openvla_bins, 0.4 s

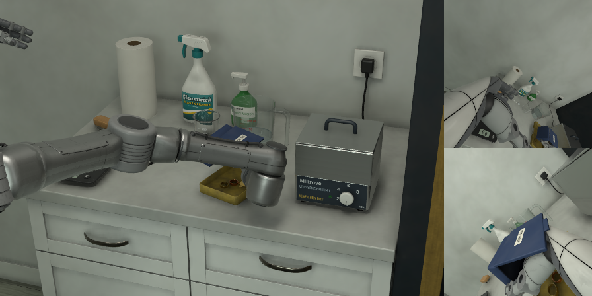R -4 2 1871, -80 -15 58, 59 -39 71, 78, tips 11 5 134, 25 98 135, 7 99 135, -11 94 131. L -474 -260 1728, 93 36 6, -2 21 -98, 104, tips 9 10 133, 25 -112 135, 7 -113 135, -11 -113 131. Camera 979, -2 -88 -47

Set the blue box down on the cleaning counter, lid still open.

121 127 134 92 152 85 154 127 128 128 128 128 128 128 128 128 129 128 129 128 128 128 128 128 128 255 128 128 128 128 128 128 128 128 128 128 128 128
